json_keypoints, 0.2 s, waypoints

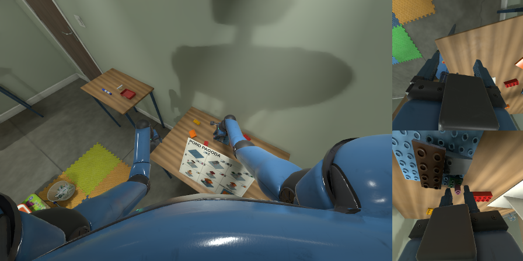R 584 -233 802, 6 30 -95, -98 18 0, 30. L 538 219 884, -1 0 -100, 41 -91 0, 84. Base. Camera 99 -10 1709, 52 -7 -85, -14 -99 0
{"right": {"points": [576.9, -268.8, 915.9, 608.3, -237.0, 801.7, 558.8, -228.0, 801.7]}, "left": {"points": [538.7, 219.6, 1004.1, 559.1, 171.7, 884.0, 516.9, 267.1, 884.2]}, "base": [0.0, 0.0, 0.000]}

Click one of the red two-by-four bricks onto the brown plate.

{"right": {"points": [576.8, -269.7, 938.5, 608.4, -238.0, 824.4, 558.9, -229.0, 824.3]}, "left": {"points": [538.0, 219.7, 1025.7, 558.4, 171.9, 905.6, 516.1, 267.2, 905.8]}, "base": [0.1, 0.0, 0.000]}
